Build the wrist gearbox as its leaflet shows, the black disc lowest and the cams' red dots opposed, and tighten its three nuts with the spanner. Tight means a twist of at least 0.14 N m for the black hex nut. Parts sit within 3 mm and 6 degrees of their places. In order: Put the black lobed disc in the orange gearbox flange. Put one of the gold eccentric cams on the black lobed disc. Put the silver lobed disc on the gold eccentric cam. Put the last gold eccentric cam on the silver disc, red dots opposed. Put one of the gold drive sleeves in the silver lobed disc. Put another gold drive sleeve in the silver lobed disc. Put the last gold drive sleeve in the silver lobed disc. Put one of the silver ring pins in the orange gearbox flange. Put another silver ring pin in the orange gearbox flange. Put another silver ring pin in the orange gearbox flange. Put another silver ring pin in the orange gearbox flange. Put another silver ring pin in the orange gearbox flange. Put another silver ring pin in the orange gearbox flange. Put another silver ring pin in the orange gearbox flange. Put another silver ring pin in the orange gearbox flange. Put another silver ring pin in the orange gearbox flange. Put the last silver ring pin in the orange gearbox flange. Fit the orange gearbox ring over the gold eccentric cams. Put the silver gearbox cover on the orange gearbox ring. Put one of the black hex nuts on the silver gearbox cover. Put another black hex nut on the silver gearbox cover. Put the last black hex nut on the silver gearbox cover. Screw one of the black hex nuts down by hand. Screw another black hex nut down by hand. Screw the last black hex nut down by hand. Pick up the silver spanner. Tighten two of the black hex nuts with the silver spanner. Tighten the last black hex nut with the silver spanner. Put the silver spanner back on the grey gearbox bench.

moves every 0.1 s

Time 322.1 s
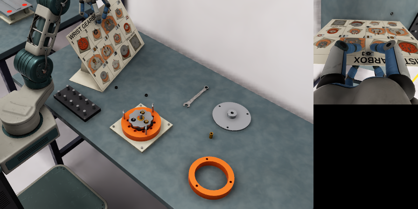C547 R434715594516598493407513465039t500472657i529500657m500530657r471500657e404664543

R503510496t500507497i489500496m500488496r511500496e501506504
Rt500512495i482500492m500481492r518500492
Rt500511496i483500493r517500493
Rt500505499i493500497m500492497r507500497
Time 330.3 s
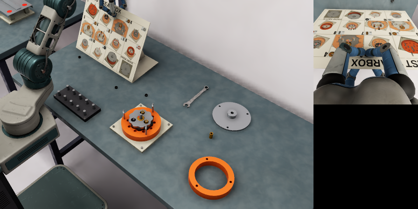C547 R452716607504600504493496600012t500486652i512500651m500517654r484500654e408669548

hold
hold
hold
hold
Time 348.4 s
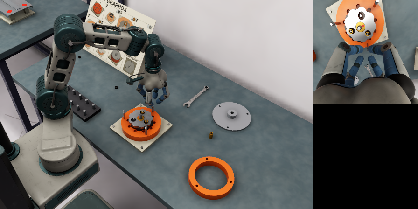C547 R501745490500600500532500595026t500478657i522500657m500522658r478500657e433655476

R554508478500501500500
R555510478
R555512478
R554513478
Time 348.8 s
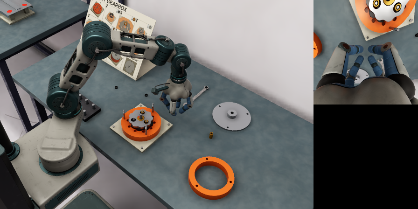C547 R524749481499600500533501594026t500478657i522500657m500522658r478500658e454661474

R555513478e548524492
R555513478500501499500e548526491
R553513479
R550513480
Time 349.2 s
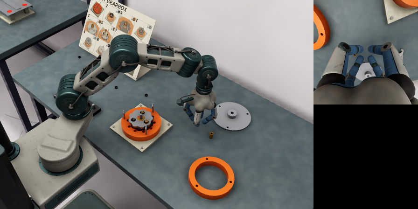C547 R547755472499600499534501594026t500478657i522500657m500522658r478500658e475671471

R544511483
R532508488
R521505492
R510502496
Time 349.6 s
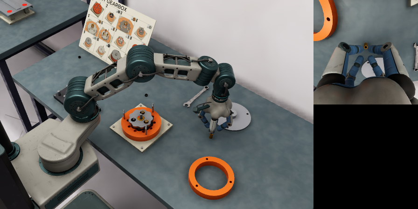C547 R559758466499600500534501594026t500478657i522500657m500522658r478500658e489678466

hold
hold
hold
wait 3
R500500501
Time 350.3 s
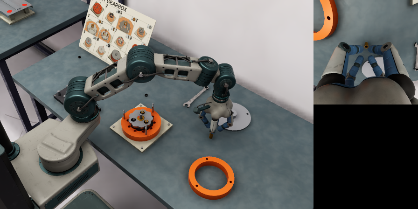C547 R559758467500600500534500594026t500478657i522500657m500522658r478500658e489678466

hold
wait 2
R497506499
R495513499
R495517499
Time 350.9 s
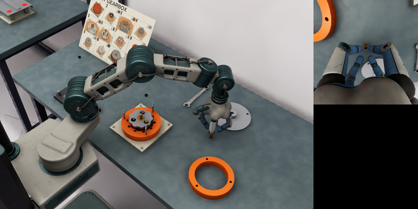C547 R558760467500600500534500594026t500478657i522500657m500522658r478500658e488678466

R497517499
R498515500
R499513500t500505500i496500500m500495500r505500500
R500507500
